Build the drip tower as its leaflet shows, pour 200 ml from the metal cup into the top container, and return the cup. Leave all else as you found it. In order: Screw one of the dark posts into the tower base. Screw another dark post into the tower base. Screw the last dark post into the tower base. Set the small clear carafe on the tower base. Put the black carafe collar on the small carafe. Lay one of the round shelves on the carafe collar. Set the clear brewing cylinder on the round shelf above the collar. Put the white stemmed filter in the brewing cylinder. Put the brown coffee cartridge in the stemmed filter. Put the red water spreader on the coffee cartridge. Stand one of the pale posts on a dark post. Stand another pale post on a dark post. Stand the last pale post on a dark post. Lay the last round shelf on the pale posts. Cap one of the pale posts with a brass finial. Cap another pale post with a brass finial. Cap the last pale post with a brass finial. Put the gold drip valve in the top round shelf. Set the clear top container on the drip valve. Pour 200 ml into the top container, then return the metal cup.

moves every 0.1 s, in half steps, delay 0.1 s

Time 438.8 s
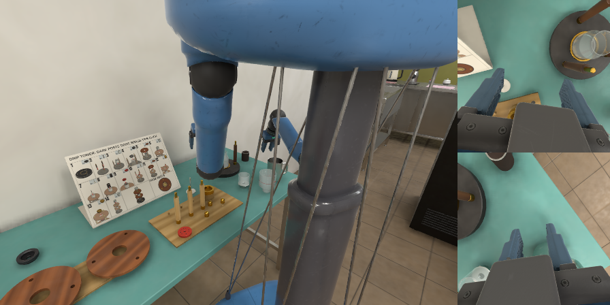C524 R555632551488593536595500531037e584602457 L461615516487594531591499541084e484597429

L419518423497482501500
L419520423499482502500
L422520422500482500500
L422522422500480500500
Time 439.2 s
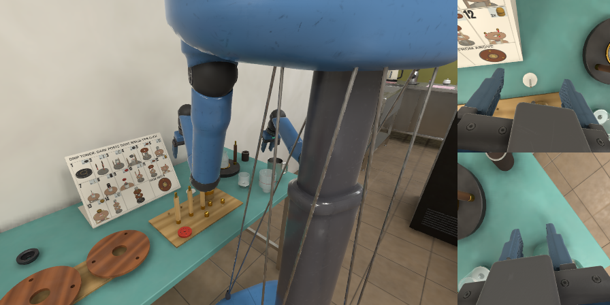C524 R555632551488593536595500531037e584602457 L444619499483594529585499553084e481601417

L424522423499480502500
L426524422497482501500
L426524422497482501500
L425524419499480502500
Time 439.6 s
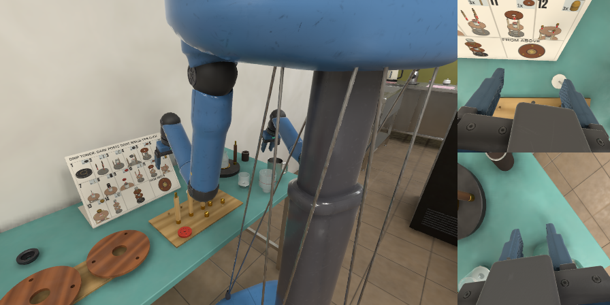C524 R555632551488593536595500531037e584602457 L427624481479594525576500564084e481603407

L427522420500480500500
L427522420500480500500
L427522420499480502500
L425522419499480502500
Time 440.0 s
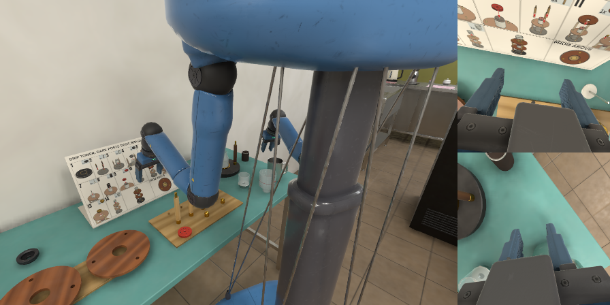C524 R555632551488593536595500531037e584602457 L411629463475594522566499575084e481604401

L425522419499480502500
L424522421499480502500
L424520421497480501500
L422518422497480501500
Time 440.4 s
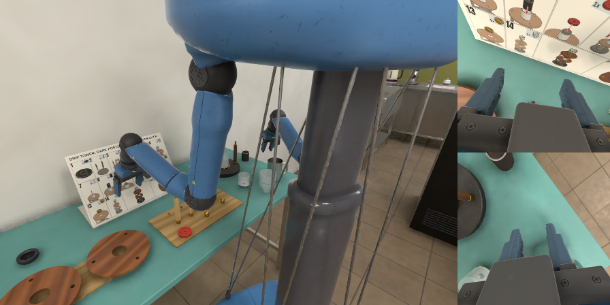C524 R555632551488593536595500531037e584602457 L395634446472594518554500584084e479604399

L421518424500480500500
L421518424500480500500
L418516425499480502500
L418518425499480502500
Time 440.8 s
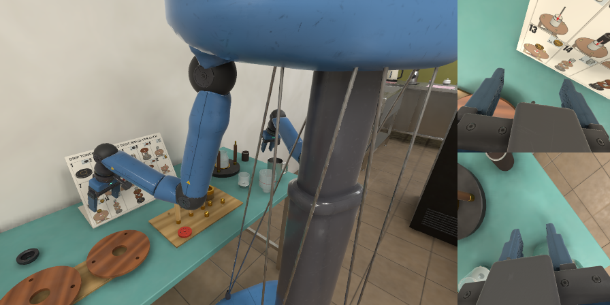C524 R555632551488593536595500531037e584602457 L378638429470594514541499591084e470603399

L418518425499478502500
L418518427499478502500
L417518429499478502500
L417520429499478502500
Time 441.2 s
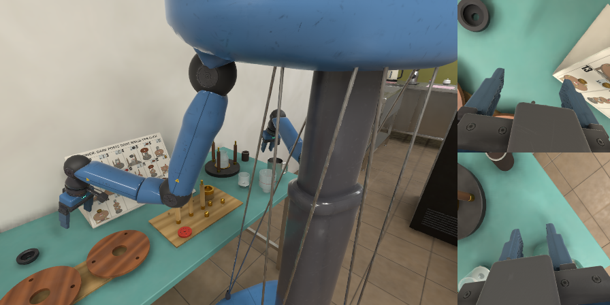C524 R555632551488593536595500531037e584602457 L360643412468594509525499597084e458599397

L419522430499478502500
L422524433499478502500
L429524442499480502500
L437524452500482500500
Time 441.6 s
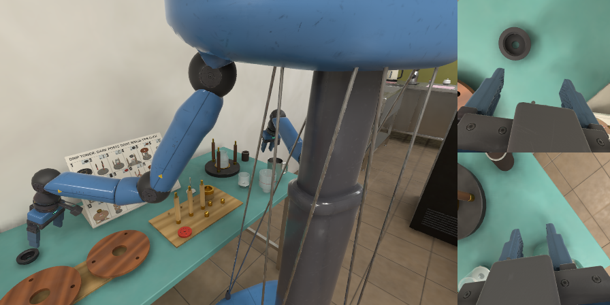C524 R555632551488593536595500531037e584602457 L343648397466594504509499600084e443592394

L451524467500484500500
L467524480499488502500
L482518492497492501500
hold
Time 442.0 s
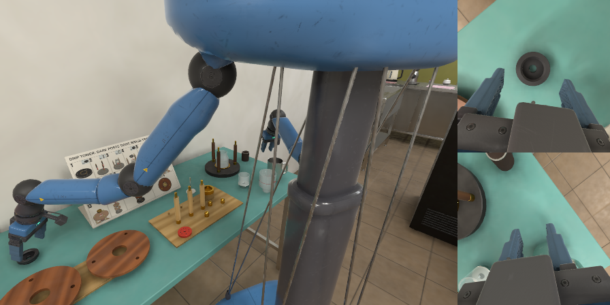C524 R555632551488593536595500531037e584602457 L336654391466594500500500600084e435586392

hold
hold
L500500500
L496508498
